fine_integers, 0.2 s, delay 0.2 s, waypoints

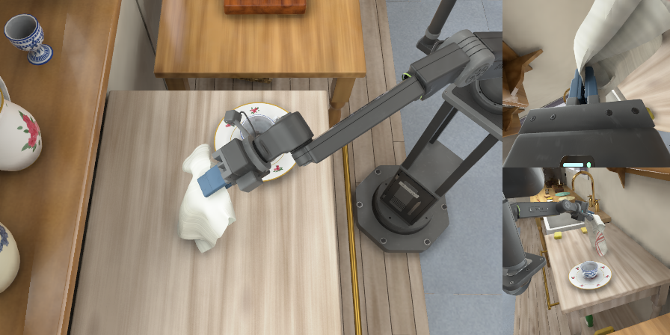R 714 -243 253, 84 -31 -46, -43 15 -89, 3. Camera 862 46 1039, -27 -30 -92, -72 70 -2
71404,-24344,25261,-13003,18568,-11370,254

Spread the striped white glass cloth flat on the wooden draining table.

70271,-22519,24116,-13289,19553,-10662,0
